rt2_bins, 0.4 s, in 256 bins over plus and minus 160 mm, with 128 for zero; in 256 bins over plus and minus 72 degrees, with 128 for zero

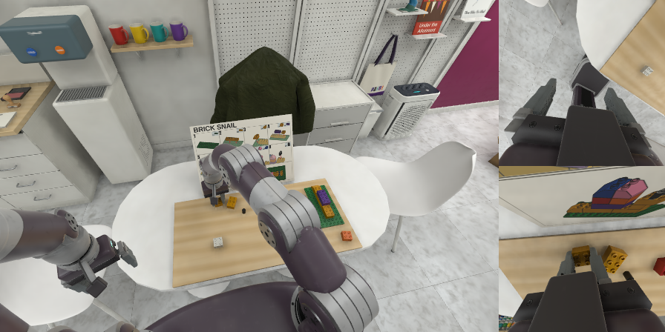R 544 -23 28, -1 0 -100, 5 -100 0, 31. L 266 264 237, 0 0 -100, 34 -94 0, 94. Base. Camera 19 -19 817, 64 -17 -75, -25 -97 0

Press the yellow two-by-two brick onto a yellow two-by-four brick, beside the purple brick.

0 128 127 137 128 128 128 197 128 128 128 128 128 128 0 128 128 128
